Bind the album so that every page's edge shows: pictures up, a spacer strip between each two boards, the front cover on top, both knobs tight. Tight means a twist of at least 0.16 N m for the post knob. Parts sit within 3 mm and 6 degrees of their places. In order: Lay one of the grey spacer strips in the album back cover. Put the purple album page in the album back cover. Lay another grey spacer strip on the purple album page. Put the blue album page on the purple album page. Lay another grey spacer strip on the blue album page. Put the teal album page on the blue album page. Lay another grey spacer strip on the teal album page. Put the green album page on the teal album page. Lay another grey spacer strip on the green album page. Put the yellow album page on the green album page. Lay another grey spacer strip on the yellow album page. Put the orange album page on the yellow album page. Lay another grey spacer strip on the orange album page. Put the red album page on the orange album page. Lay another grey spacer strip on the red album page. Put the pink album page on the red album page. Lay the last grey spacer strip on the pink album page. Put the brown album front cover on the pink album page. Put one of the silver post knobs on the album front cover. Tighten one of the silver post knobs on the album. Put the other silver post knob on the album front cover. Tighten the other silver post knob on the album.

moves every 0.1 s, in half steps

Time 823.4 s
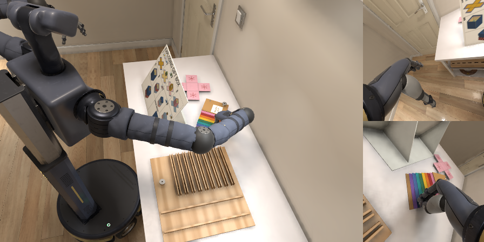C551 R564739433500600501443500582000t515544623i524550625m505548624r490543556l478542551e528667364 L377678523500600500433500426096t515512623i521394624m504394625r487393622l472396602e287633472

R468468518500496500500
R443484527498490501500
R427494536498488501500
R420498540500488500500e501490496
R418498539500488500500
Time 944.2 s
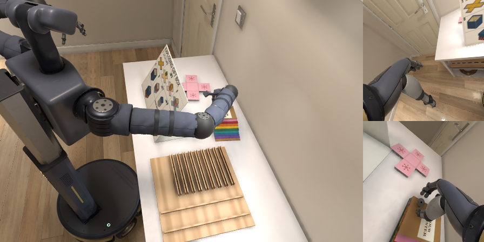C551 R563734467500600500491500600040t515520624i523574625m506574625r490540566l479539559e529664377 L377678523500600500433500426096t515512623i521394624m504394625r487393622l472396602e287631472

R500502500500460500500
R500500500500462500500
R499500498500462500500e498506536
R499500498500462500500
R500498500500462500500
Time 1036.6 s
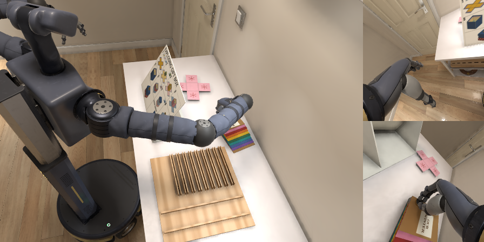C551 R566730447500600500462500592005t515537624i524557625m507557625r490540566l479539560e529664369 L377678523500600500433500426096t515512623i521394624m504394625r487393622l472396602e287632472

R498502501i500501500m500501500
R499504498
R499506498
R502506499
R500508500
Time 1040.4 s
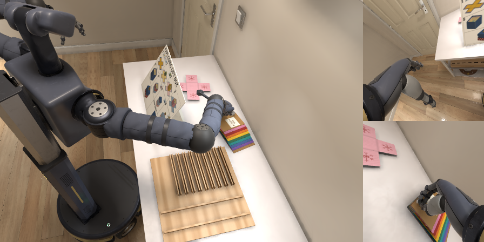C551 R566732448502600502569497572000t508540622i524558624m506553622r490540562l479539556e527656358 L376678522500600500433500426096t515512623i521394624m504394625r487393622l472396602e287633472

R505542494t508512496m500499500r500500497l500500498 L507500504
Rt508510497i499496499m500500501r500500497l500500498
Rt508509498i499497499m500501501l500500498
R506542492495510504500t508508498r500501497l500501498
R504542493495522504500t508507499
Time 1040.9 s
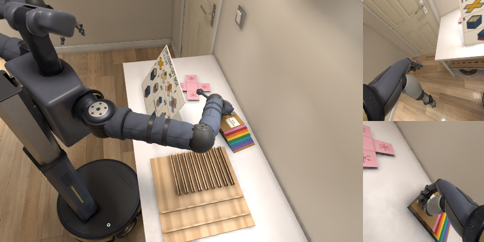C551 R566733448502600502572498569000t507540622i524558624m506552622r490540558l479540552e527656358 L376678522500600500433500426096t515512623i521394624m504394625r487393622l472396602e287633472

R504542493497528503500i499498500l500501499
R506542492497532505500i499498500r499501499l500501499
R504542493497532505500t509507499
R504540493497532503500r499502499
R503540491497534503500e504506522
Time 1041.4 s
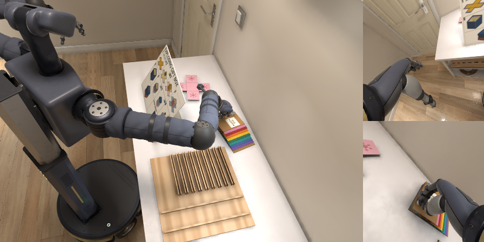C551 R566733448502600501587498549000t505541622i524556624m506554622r490542556l478541551e528657362 L376678523500600500433500426096t515512623i521394624m504394625r487393622l472396602e287633472

R505540488497534505500t511505500i499500500m500501502 L511500503
R505540488499528504500t511504500
Rt511503500i499501500
Rm500501502
R502540487497504503500t512502501r500500501l500500501 L510500499
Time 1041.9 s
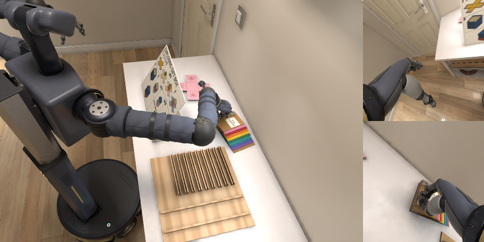C551 R566733449502600502594498533000t504541621i524556624m506554621r490543556l478542551e528657365 L376678523500600500433500426096t515512623i521394624m504394625r487393622l472396602e287633472

Rt512505500i499500500
Rt512507499i499499500m500499502
R505536488r500500499
R505530488l500500499
R505524488
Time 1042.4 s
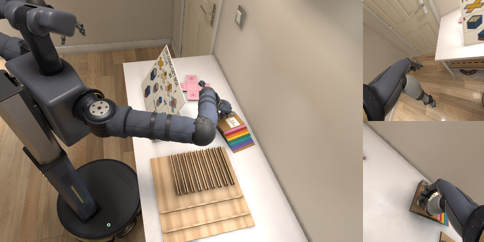C551 R566733449502600501594498533000t504541622i524556624m506554622r490543556l478542551e528657365 L376678523500600500433500426096t515512623i521394624m504394625r487393622l472396602e287633472

R505516488 L506500500
R505508488t512505500i499500500m500500502
R503500491
R501492496t509504500i499500500m500501502 L502498499
R499484498t505503500m500501501
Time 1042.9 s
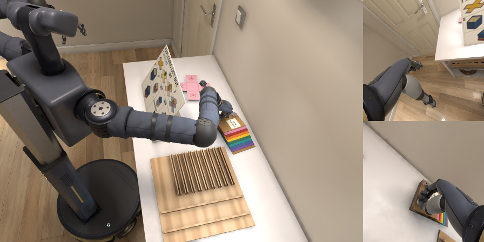C551 R567731447500600500595500532000t514542623i524558625m506555624r490543556l478542551e528656364 L377678523500600500433500426096t515512623i521394624m504394625r487393622l472396602e287633472

R498476501t502500500i499499500m500502501r500500502l501500502 L498500501
R498476499t500493502i500500501m500503501r500498510l501498509
R500482500500498500500m500502501
R502492501500496500500
R505500503501494502500
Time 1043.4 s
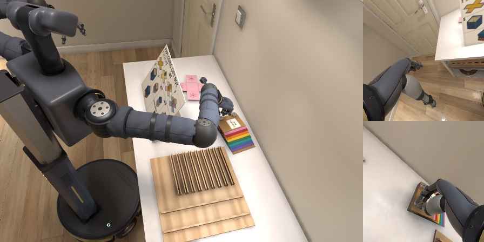C551 R567727447500600500594500534006t515536625i524558626m506558625r490541566l478539560e528655362 L377678523500600500433500426096t515512623i521394624m504394625r487393622l472396602e287633472

R507502504500488500500
R509500503500482500500
R509500503500478500500e498494494
R512500505500472500500
R515498508500468500500
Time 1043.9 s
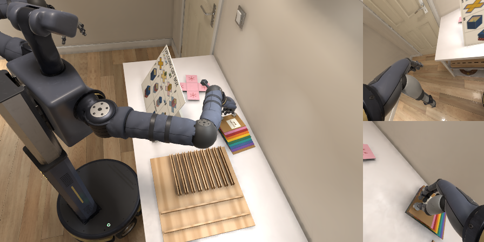C551 R569727449500600500585500552007t515536625i524558626m506558625r490541566l478540560e528654361 L377678523500600500433500426096t515512623i521394624m504394625r487393622l472396602e287633472

R519498507500466500500
R519498507500464500500
R519500507500464500500
R519500507500464500500
R519498507500464500500
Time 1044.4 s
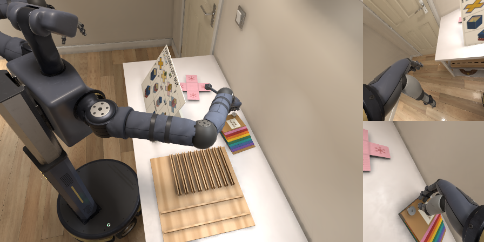C551 R574727451500600499564501577007t515536625i524558626m506558625r490541566l478540560e528655361 L377678523500600500433500426096t515512623i521394624m504394625r487393622l472396602e287633472

R519498507502464499500
R519498507502464499500
R519498507500464500500
R519498507500464500500
R519498507500462500500
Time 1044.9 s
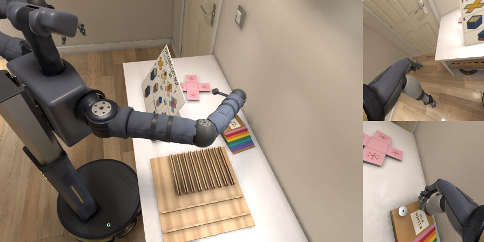C551 R579726453500600500536500593007t515536625i524558626m506558625r490541566l478540560e529659365 L377678523500600500433500426096t515512623i521394624m504394625r487393622l472396602e287633472

R517498508499462498500
R517500509499464498500e504514541
R517500508500466500500
R515498508500470500500
R512498507500474500500
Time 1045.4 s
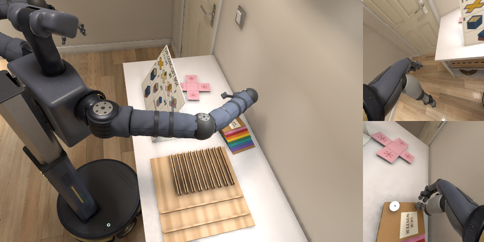C551 R583725455500600500506500600007t515536625i524558626m506558625r490541566l478540560e529663376 L377678523500600500433500426096t515512623i521394624m504394625r487393622l472396602e287634472

R511500503500480500500
R509500502500486500500
R504500501500490500500
hold
hold
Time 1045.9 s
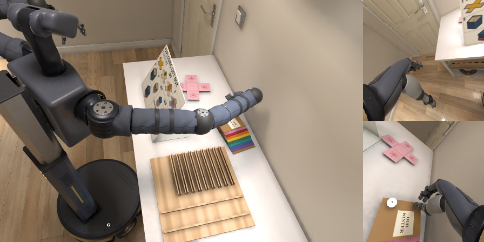C551 R585725455500600500496500600007t515536625i524558626m506558625r490541566l478540560e529666383 L377678523500600500433500426096t515512623i521394624m504394625r487393622l472396602e287634472

hold
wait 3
R503504497
R505508494
R506514492
R506516492
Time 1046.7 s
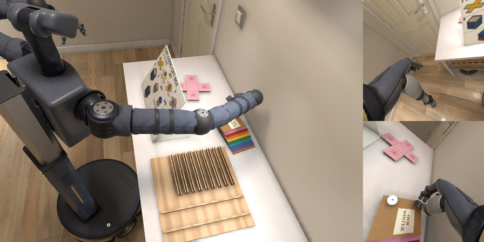C551 R586727454500600500496500600007t515536625i524558626m506558625r490541566l478540560e529666383 L377678523500600500433500426096t515512623i521394624m504394625r487393622l472396602e287634472

R503518495
R501516498
R499514498
R500514500
R500512500
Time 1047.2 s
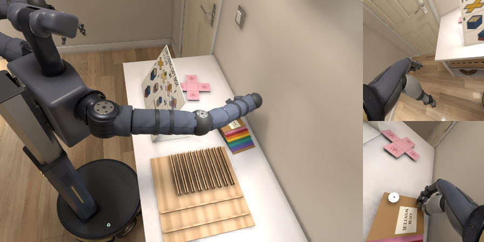C551 R586732453500600500496500600007t515536625i524558626m506558625r490541566l478540560e528669384 L377678523500600500433500426096t515512623i521394624m504394625r487393622l472396602e287634472

R498512501
R498514501
R499520498
R499526498
R501532496i501503501
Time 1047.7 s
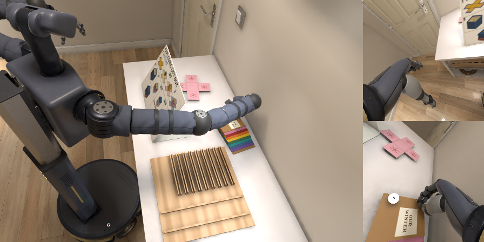C551 R586732454500600502496498600005t515536625i523555624m506556625r490541566l478540560e528670385 L376678523500600500433500426096t515512623i521394624m504394625r487393622l472396602e287634472

R501538496
R500542494i501505501m501502501
R500544494
Ri502506502m501503502
Rt500501500
Ri502506503m500503502
Ri501507503
Rm500504502
Ri502508503
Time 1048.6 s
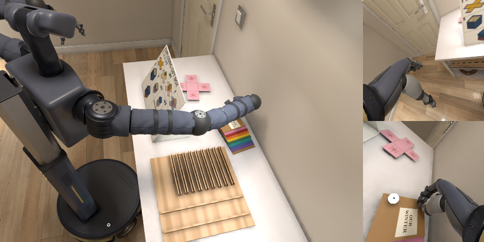C551 R586732454501600503496497600005t515536625i523555624m506556624r490541566l478540560e528671385 L376678522500600500433500426096t515512623i521394624m504394625r487393622l472396602e287634472

Rt501501499i502509503
R500544494494500502500m500505503
R500544494494514502500i502510503e501502481
R500546494494530502500i502511504
R500546494494538502500
R502546493494540502500i503513504m500505503
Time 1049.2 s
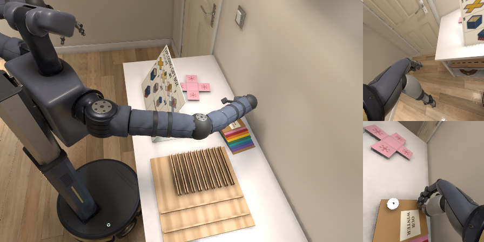C551 R586732454501600503515497599005t515535624i523553625m506557625r490541566l478540560e529668378 L376678522500600500433500426096t515512623i521394624m504394625r487393622l472396602e287633472

R502548493494540502500t501502500i503514503
R504548493495540504500i503516503m501505503
R504548493493540504500i503517504e500480494
R504546493493540504500t503502500i503517504
R503546491495542504500i500502501
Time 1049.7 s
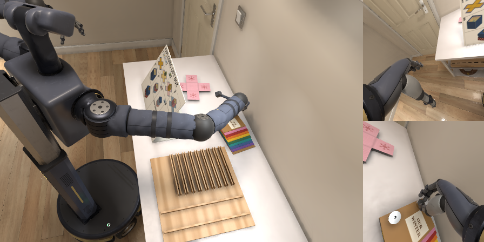C551 R586732455502600502549497587014t512534624i526568628m507558624r490541566l478540560e529661373 L376678523500600500433500426096t515512623i521394624m504394625r487393622l472396602e287632472

R504546486495542506500t505504500i498491498m499504504
R504546484495542506500t507504500i498489497 L511500501
R502546487495542506500t508504500i499493498
R502546487495542506500t509504499m499503504
R502548485495542506500t510505500m499503505 L511500501
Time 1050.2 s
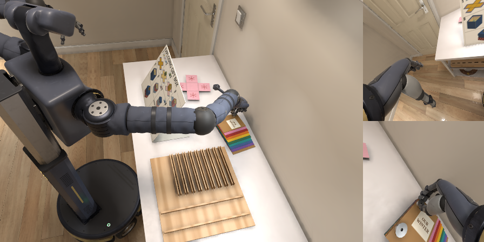C551 R586732455502600503577497564009t510535625i524558625m507559625r490541566l478540560e529654375 L376678523500600500433500426096t515512623i521394624m504394625r487393622l472396602e287632472

R504548484495544506500t511505499
R504546484495540506500t510505499m499500503
R503548482493526506500
R502548485495512506500t509505499m499499502
R503544495m500496499 L509500502
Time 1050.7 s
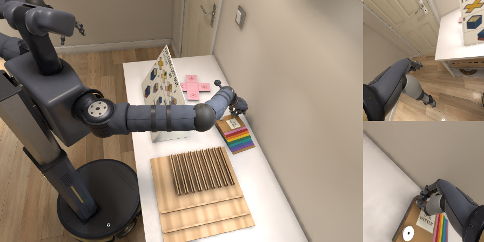C551 R586733454502600502591498542008t517538624i524558626m506563630r490541566l478540560e529654377 L376678522500600500433500426096t515512623i521394624m504394625r487393622l472396602e287632472

Ri499499500m500494497
Rt505502500m500493496
R503538495t504502500m500493496
R502532493i499499500m500492496
R502524493t504501501m500492496
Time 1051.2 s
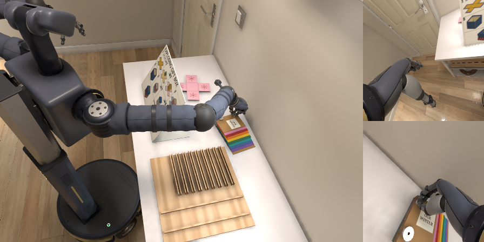C551 R586732454501600502591498542008t517537624i524558626m506561627r490541566l478540560e529653377 L376678522500600500433500426096t515512623i521394624m504394625r487393622l472396602e287632472

R500516494i499499500m500492496
R501508496t503501500m500492496
R499502496t501501500m500491496
R499490496m500491495
R499480498498500501500t499501499
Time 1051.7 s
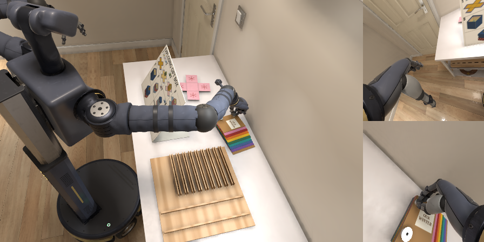C551 R586732453500600500591500542006t519536625i523557626m506556625r490541566l478540560e529653376 L377678523500600500433500426096t515512623i521394624m504394625r487393622l472396602e287633472

R500480500500498500500t498502499m500496498 L500500500
R500492500500496500500t497499500i501500500m500504503
R501500498500490500500t497498500m500505503
R500500500500484500500m500505502
R500498500500480500500i500501500
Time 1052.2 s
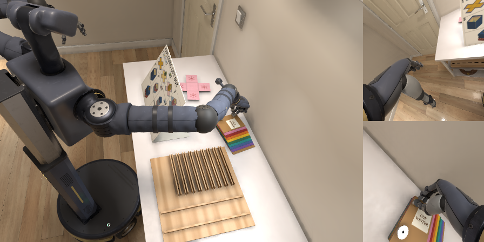C551 R586729453500600500588500548006t516536624i524557626m506557625r490541566l478540560e529652374 L377678523500600500433500426096t515512623i521394624m504394625r487393622l472396602e287632472

R498496501500474500500
R498498499500470500500
R499498498500466500500
R502496499500464500500
R502496499500462500500
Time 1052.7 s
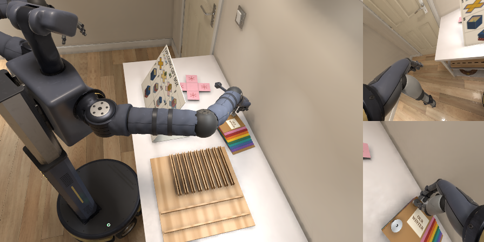C551 R586728453500600500571500571007t515536624i524558626m506558625r490541566l479540560e529654371 L377678523500600500433500426096t515512623i521394624m504394625r487393622l472396602e287632472

R499496498500462500500
R499498498500464500500
R500496500500464500500
R500496500500462500500
R500496500500462500500
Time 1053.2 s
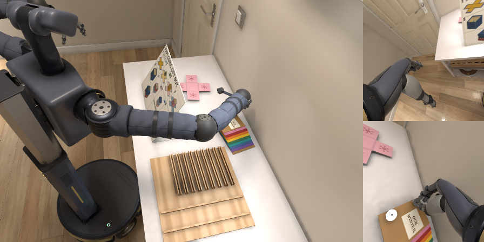C551 R586727453500600500543500590007t515536624i524558626m506558625r490541566l478540560e529659371 L377678523500600500433500426096t515512623i521394624m504394625r487393622l472396602e287632472

R502498499500462500500
R502498499500462500500
R499496498500464500500
R499496498502468499500
R499496498500470500500
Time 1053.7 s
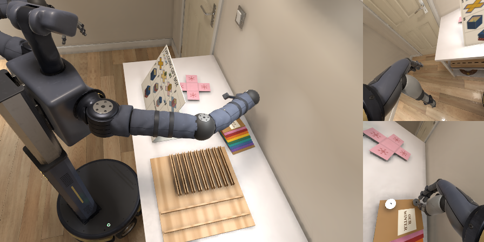C551 R586726453500600500511500599007t515536624i524558626m506558625r490541566l478540560e529664376 L377678523500600500433500426096t515512623i521394624m504394625r487393622l472396602e287632472

R500498500500476500500
R500498500500482500500
R499500498500488500500
R500498500500494500500
hold
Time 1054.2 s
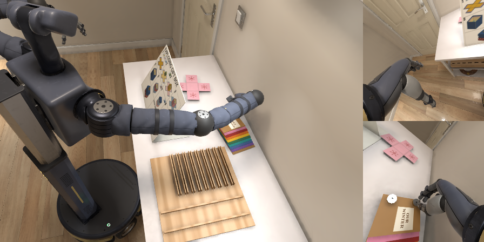C551 R586726453500600500496500600007t515536624i524558626m506558625r490541566l478540560e529666381 L377678523500600500433500426096t515512623i521394624m504394625r487393622l472396602e287632472

hold
hold
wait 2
R499504498500498500500
R498508499
R498514499
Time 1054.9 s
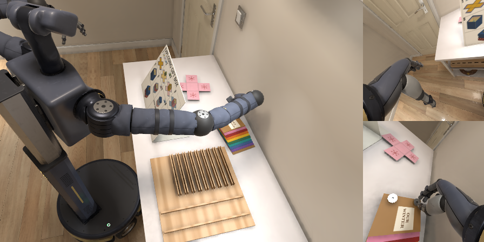C551 R586726453500600500495500600007t515536624i524558626m506558625r490541566l479540560e529666382 L377678523500600500433500426096t515512623i521394624m504394625r487393622l472396602e287632472

R499516496
R499516498e500500500
R500516500
R500514500
R500512500
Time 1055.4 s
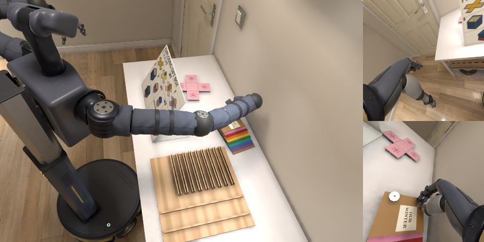C551 R586731452500600500495500600007t515536624i524558626m506558625r490541566l478540560e529667382 L377678523500600500433500426096t515512623i521394624m504394625r487393622l472396602e287634472

R500512500
R499512498
R498514499
R498520499
R499528498
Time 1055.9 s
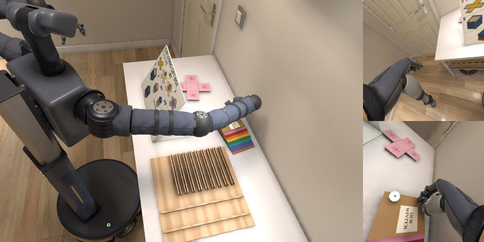C551 R586732453500600502495498600006t515536624i523555625m506557625r490541566l478540560e528669382 L377678523500600500433500426096t515512623i521394624m504394625r487393622l472396602e287633472

R499534496
R501540496 L504500501
R500544494i501505502
Rt500501500i501506503m501503502
R502544491i502508503m501504503
Ri502509504
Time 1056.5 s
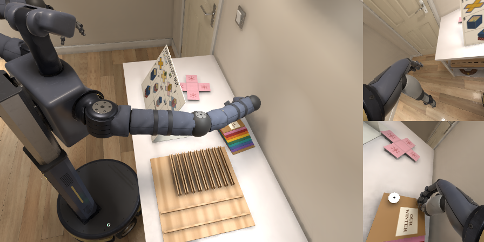C551 R585732453501600503496497600004t515535625i523552624m506555624r490541566l478540560e528670383 L376678523500600500433500426096t515512623i521394624m504394625r487393622l472396602e287633472

Rt500502500i502510504m501505503
Ri502511504m500506503
Ri503512503m500506503
Ri503513503m500506503
Ri503514504m500506504
Rt500501499i503514504m500507504
R502544493492502502500i503515504
R502546493494516502500i503515504
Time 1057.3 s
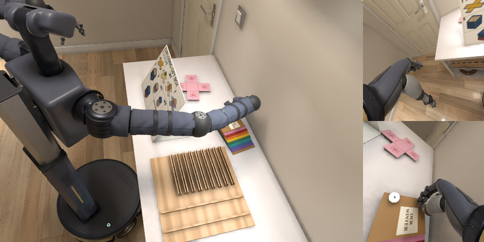C551 R585732453501600503498497600004t515537624i523554624m506556624r490541566l478540560e528670383 L376678522500600500433500426096t515512623i521394624m504394625r487393622l472396602e287633472

R500546494494530502500i503516505m501507504
R502546493494538502500i504517505
R502546493493540504500i504518505
R503546495493540504500t500499500i504519504e500484479
R503546495495540504500t500499501i504520504m500504504
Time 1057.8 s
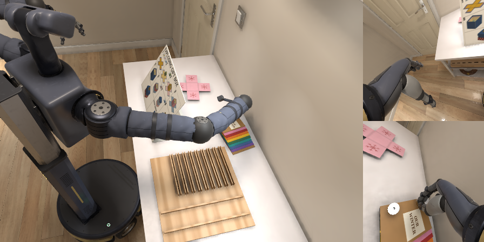C551 R585732453502600503532497595005t515537624i523554625m507559625r490541566l478540560e529665373 L376678522500600500433500426096t515512623i521394624m504394625r487393622l472396602e287634472

R502548493495542504500i504521504
R502548491493542504500m499504504
R503548489493540506500i503519504
R504548484493540506500i498493499
R503548482493542506500t503502499i497485497 L513500500
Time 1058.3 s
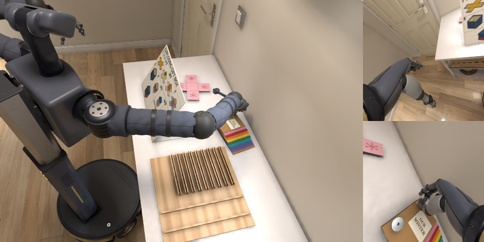C551 R585732455502600503563496577014t512535625i526568628m507559625r490541566l478540560e529657372 L376678523500600500433500426096t515512623i521394624m504394625r487393622l472396602e287634472

R503548482493544506500t504502500i497486497e501496510
R503548482493544506500t505502499i499493498m499504504e500512506
R503548480493544506500t505503499m499503504
R502548479493542506500t505503499
R503546480495540506500t503501500i500499500m499499502
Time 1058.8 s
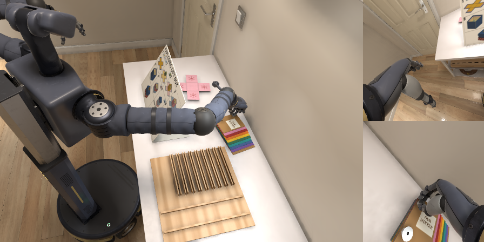C551 R585732455503600503587496550010t515535624i524558626m507562626r490541566l479540560e529655374 L376678523500600500433500426096t515512623i521394624m504394625r487393622l472396602e287634472

R503546480493528506500t502505499i499497499m500495499r500500499l500500499
Rt501509497i499495498m499493497r500500497l500500497
Rt500511496i499495498m499492497l501500497 L508498498
Rt500512496i499496499r500500497
Rt501517494i499496498m499488497r500500497l501501498
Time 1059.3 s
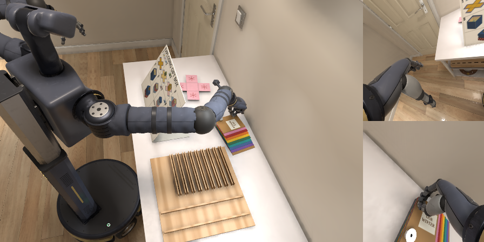C551 R585733455502600502590497543006t516536624i522552624m507562624r490541562l479540557e529655376 L376678523500600500433500426096t515512623i521394624m504394625r487393622l472396602e287634472

R501542483t501521492i499495498m499486496l500500498 L506500500
R500534487r500500497l500500498
R499528490l500500498
R498520492t501519492m498487496r500501497l500501498
R498514494t501518493i500497499m499487497l500501498
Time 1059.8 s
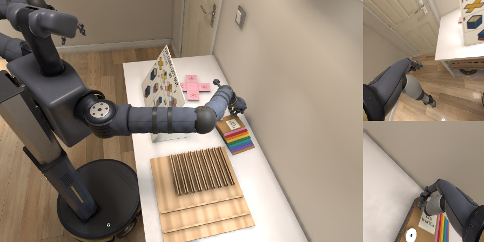C551 R585733455501600501591498542004t517537624i522550623m506563625r490541558l479541553e529655376 L377678523500600500433500426096t515512623i521394624m504394625r487393622l472396602e287634472

R499506496t500516494i500498499m499488497r500501498l500501498
R498500499t500514495i500499500r500501498l500501498
R498496501t499513495i500501500m499489496
R499490498t499509497i500501501m499491497r500501499
R500482500t499493503i501505502m500504503r500498507l501498506
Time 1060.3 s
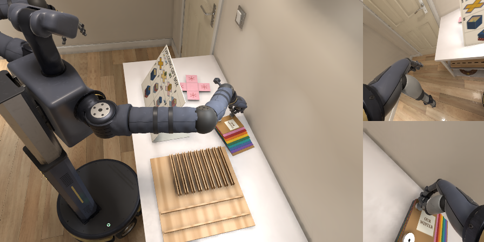C551 R585731455500600500591500541000t516544622i523553624m506553623r490542556l478542551e529654376 L377678523500600500433500426096t515512623i521394624m504394625r487393622l472396602e287634472

R499480498r500498507
R499488498500498500500
R502496499500494500500r500500502 L500500500
R500500500500490500500r500500502l500500502
R499500498500486500500r500500502
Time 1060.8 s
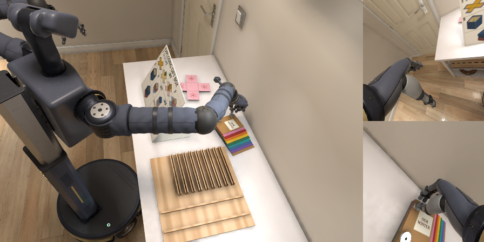C551 R584728455500600500589500546006t515537625i524557626m506557626r490540564l479540558e529654375 L377678523500600500433500426096t515512623i521394624m504394625r487393622l472396602e287634472

R499500498500480500500r500500502l500500502
R499498498500474500500
R501498496500468500500r500500501
R501498498500466500500
R503498497501464502500e499504490
